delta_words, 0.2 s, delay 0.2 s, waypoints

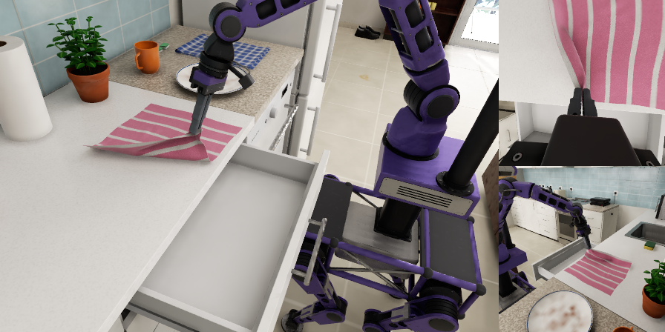R -99 457 698, -28 95 -15, 44 26 86, 3. Camera 1462, 4 63 78, 100 -6 0

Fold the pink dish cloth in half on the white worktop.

R right 27 down 4 away 29 tipnear 5 ccw 5 tipright 1 open 1
